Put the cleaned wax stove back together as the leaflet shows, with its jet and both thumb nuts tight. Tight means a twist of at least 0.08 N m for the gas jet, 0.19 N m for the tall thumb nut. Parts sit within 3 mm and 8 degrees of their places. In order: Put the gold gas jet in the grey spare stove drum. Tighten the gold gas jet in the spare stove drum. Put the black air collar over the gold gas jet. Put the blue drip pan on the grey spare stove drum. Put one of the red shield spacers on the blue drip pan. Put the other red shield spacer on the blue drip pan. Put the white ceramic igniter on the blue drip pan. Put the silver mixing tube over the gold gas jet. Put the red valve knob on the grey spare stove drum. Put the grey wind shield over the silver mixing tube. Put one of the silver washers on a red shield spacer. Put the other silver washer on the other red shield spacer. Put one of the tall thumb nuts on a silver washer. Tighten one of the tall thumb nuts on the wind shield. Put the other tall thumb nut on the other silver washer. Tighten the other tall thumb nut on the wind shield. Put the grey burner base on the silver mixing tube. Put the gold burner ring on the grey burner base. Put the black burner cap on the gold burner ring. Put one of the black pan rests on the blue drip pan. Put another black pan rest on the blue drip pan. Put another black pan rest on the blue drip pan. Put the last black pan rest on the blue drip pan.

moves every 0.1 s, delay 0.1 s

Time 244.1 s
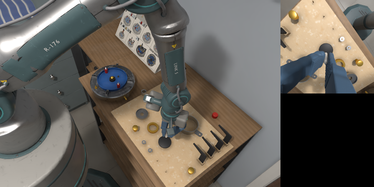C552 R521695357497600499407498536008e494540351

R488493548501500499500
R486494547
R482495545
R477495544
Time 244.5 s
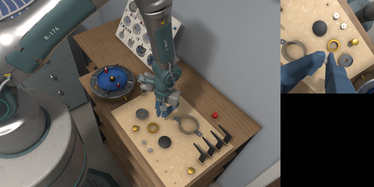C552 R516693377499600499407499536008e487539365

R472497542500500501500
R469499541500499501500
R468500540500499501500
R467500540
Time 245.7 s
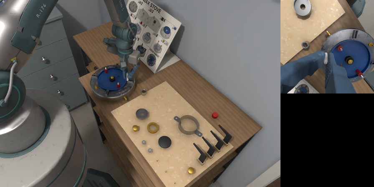C552 R478694430498600498406499535008e457542399

R480505522
R484507517502500500500
R489509512
R492509508
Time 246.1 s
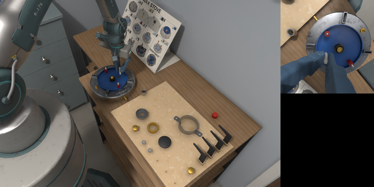C552 R469697439499600500407499536008e452546404

R494507507
R495506505
R496504502
R498501501
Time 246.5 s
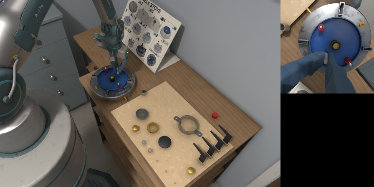C552 R467701442499600500407499536008e451550406

hold
R500499499
hold
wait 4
R501498497
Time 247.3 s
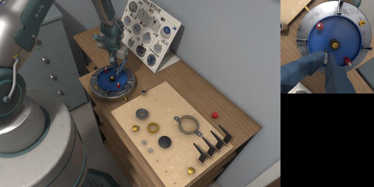C552 R467701443499600500407499536008e451550406

hold
hold
R500499499
hold
R500499499500500499500
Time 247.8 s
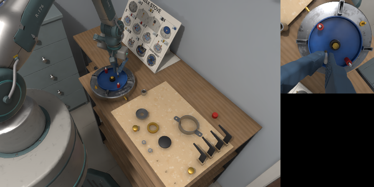C552 R467701442499600500407499536008e451550406

hold
R499500498
R500500498
R501501498
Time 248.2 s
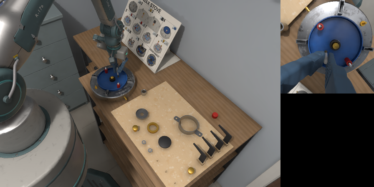C552 R467702442499600500407499536008e450550406

R501501498500501500500
R500502498
R500502498
R500502498
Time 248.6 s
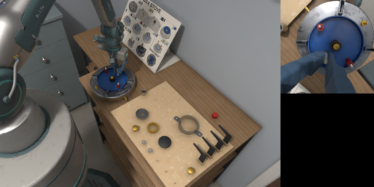C552 R467703442499600500407499537008e451551407

R500502498
R500502498
R500503498
R500503498
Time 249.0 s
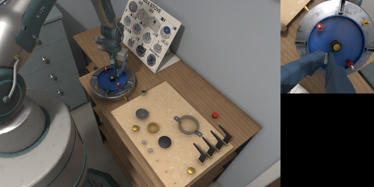C552 R467704442499600500407499537008e451552407

R500502498
R500501498
hold
R500500498
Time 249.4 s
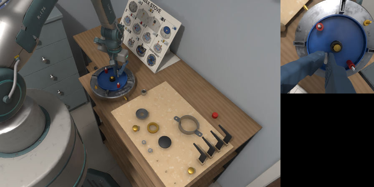C552 R467705442499600500407499537008e451553408

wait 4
R499500499
R499501499
R500502499
R500501499
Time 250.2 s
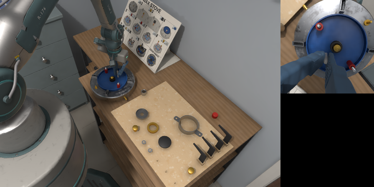C552 R467706442499600500407499537008e451554408

R500502499
R500503499
R500504499
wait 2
R500502499
R500499499
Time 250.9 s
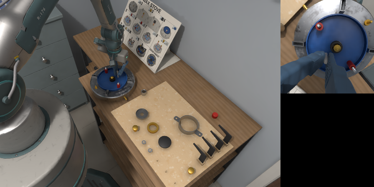C552 R467706442500600500407500537007e451554408

R500499500
R500498500
R499499500
R499500499
R499501499
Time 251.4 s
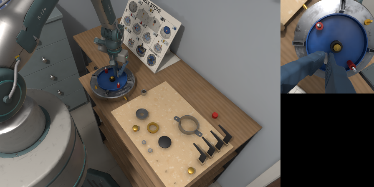C552 R467706442499600500407500537007e451554408

R500501500
R500502500
hold
R500502499
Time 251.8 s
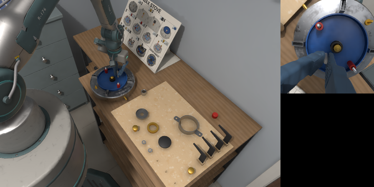C552 R467707442500600500407500537008e451554408

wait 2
R499500499
R499499499500500500507
R499498499
hold
R500498499
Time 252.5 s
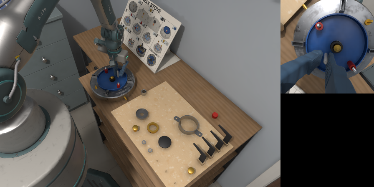C552 R467707442500600500407500537015e451554408

hold
R499498499
R498498500
hold
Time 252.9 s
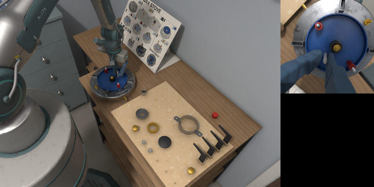C552 R466706443500600500407500537015e451554408

hold
hold
R500497498
R500494498
R500491499
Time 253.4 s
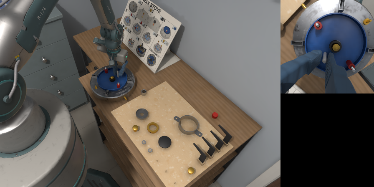C552 R466706443500600500407500537015e451553408

R500488499
R502485497
R504483495500501500518
R511485491500504500500
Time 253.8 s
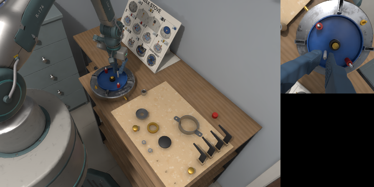C552 R467701442500600500407500537015e450549406

R519488488500507500500
R528494481499510500500
R535498478499512500500
R538504477500514500500
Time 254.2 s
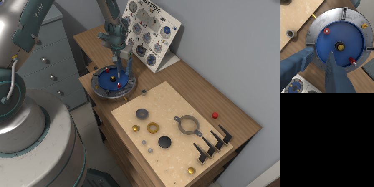C552 R476697436499600500412500547033e458546401

R537510477500515499500
R533516477500514499500
R528519480500512499500
R522521485500510499500
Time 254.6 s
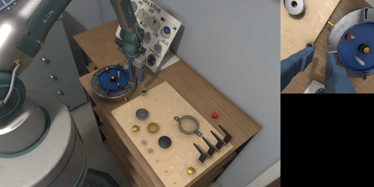C552 R492703427499600500424500565033e469552396

R515521489500507499500
R509517493500504499500
R505512496
R502507498
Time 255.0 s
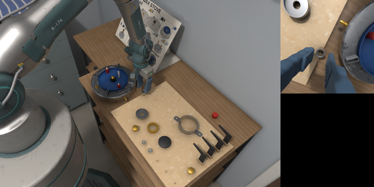C552 R498711423500600500430500572033e474559396

R500503498
hold
hold
hold
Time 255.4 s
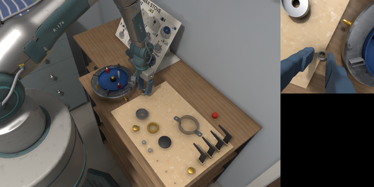C552 R498713423500600500430500572033e474560396

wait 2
R500500500501501500500
hold
R500501500
R499502500
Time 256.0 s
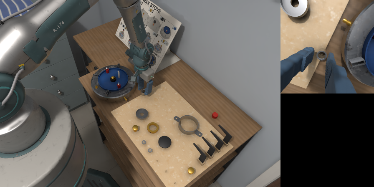C552 R498714423500600500431500572033e475561396

R499504499
R500506499
R500506499
R500506500
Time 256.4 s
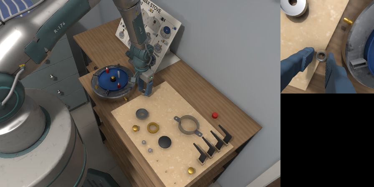C552 R498716423500600500431500572033e475563396

R500505500
R499504500
R499502499
hold
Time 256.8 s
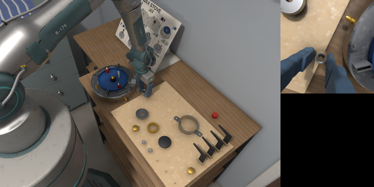C552 R498719424500600500431500572033e475565397

R500500499
hold
hold
hold
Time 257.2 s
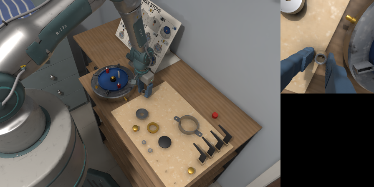C552 R499719424500600500431500572033e476565397

R500498498
R501498497500500500496
hold
hold
R499499499500500500506
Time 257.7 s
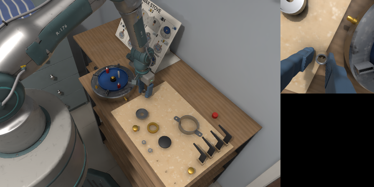C552 R499719423500600500431500572033e476565396

hold
hold
hold
hold
R500499499500500500496
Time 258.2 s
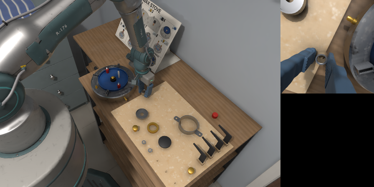C552 R499719423500600500431500572029e476565397

hold
hold
R499499500500500500494
hold
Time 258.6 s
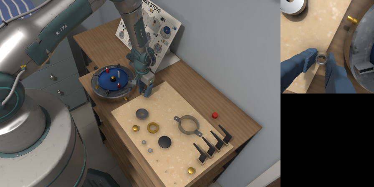C552 R499719423500600500431500572025e476565397

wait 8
R499498499
R499496500
R499493500
R499490500
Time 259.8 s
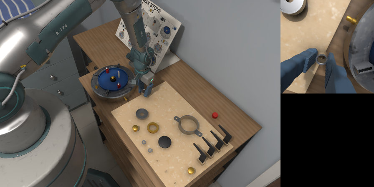C552 R499718423500600500431500572025e475564397

R496484501
R493478503
R489474504
R485472506
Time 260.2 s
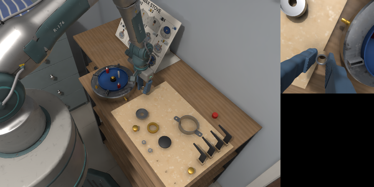C552 R497711424500600500431500572025e472557396

R479472508
R474473510
R469479512
R463485513
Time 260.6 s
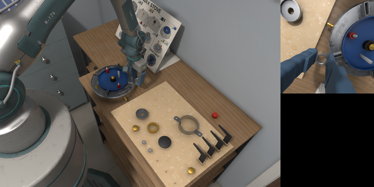C552 R487700428500600500431500572025e463547398

R459492515
R458496516
R460501514501500501500
R465503512
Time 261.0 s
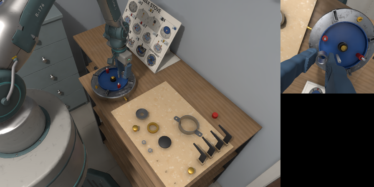C552 R470697435501600500431500572025e451545403

R474505508
R483507505
R490508503
R494507501
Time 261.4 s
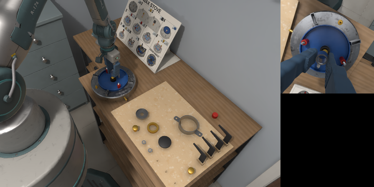C552 R459700439500600501431499572025e446547407

R497505500
R499503499
hold
hold
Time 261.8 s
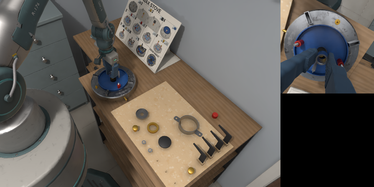C552 R458703439500600501431499572025e446549408

hold
hold
hold
R500498498
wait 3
R501499499
R502499499
R503499498500500499500
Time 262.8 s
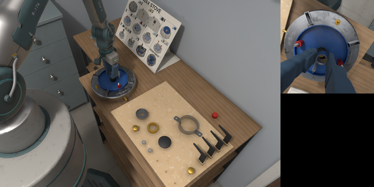C552 R459703439500600501431499572025e446549408

R503500498
R502501498
R502502499
R502503499
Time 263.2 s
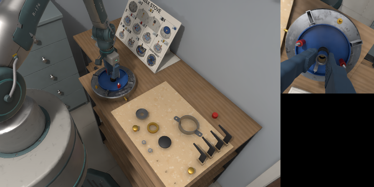C552 R460704439501600501431500572025e447550408

R501504498501499500500
R500504498
R499504498
R500504498
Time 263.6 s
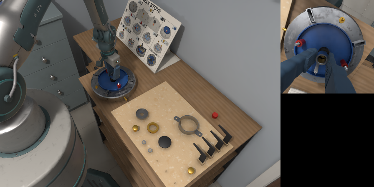C552 R460705439501600502430499572025e447551408

R500504498
R500504498
R500504498
hold
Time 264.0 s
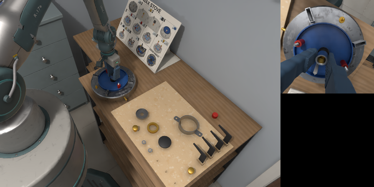C552 R460706439501600502430499572025e447552409

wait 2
R499502497
R499501497
R498501497
R498501496
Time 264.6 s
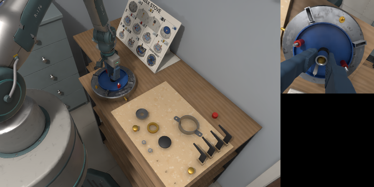C552 R460706439501600502430499572025e447552409

R499502497
R499501497
R499501497
hold
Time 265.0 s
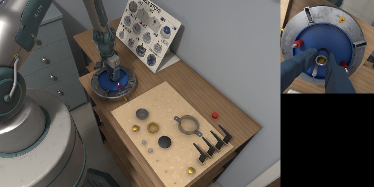C552 R460707439501600502430499572025e447552409

hold
R500500498499501500514
R500499498499501500507
R499499499500500500500
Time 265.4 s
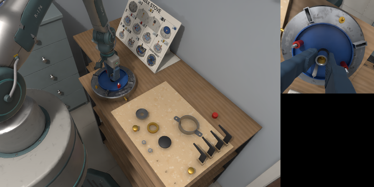C552 R460707439501600501431500572040e447553409

hold
hold
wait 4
R499498499
R499497499
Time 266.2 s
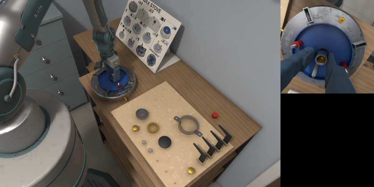C552 R459707439501600501431500572032e447552409

R499495499
R499491499
R499486499
R500481499
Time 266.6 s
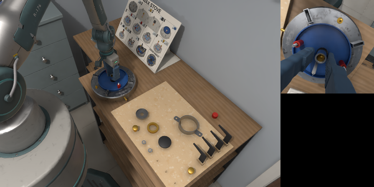C552 R459704439501600501431500572032e446550408

R502478498
R505476497
R511478494
R518481491499501501500
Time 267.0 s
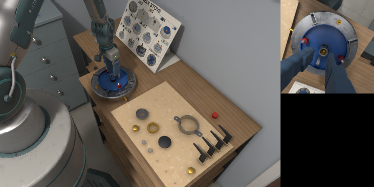C552 R461695438501600502431500572032e446542404

R526484488499502501500
R532487485499503500500
R537490482499503500500
R539492481498503501500
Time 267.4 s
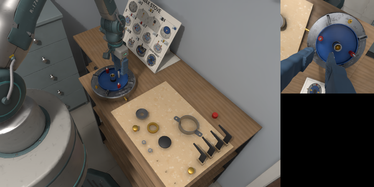C552 R475689433500600500433500575032e454538397

R542493481498504501500
R544494481498504501500
R546494480498504501500
R546494479498504501500
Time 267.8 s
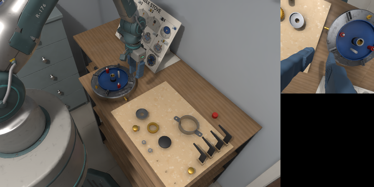C552 R494687425498600497438500578032e466539390

R546494480498504501500
R546494481499503501500
R546494481499503501500
R546495481499503501500
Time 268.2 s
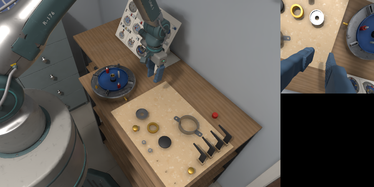C552 R514685417495600496442500581032e477542382

R545495482500503500500
R545494483
R545493482500502499500
R545494480
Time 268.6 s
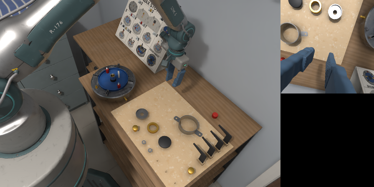C552 R534683409494600496445500583032e486547375

R545494480500501499500
R545495481501501499500
R545495483
R545494483501501498500
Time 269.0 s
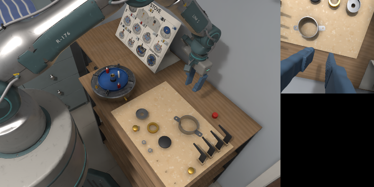C552 R555681401494600497446499584032e494555368

R544494483501500497500
R543494482501500497500
R540495483501500497500
R534496486501499497500
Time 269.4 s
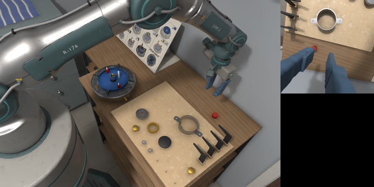C552 R574679394497600499446499584032e501564362

R523497490501499497500
R513497494
R505497497
R500498499500500499500
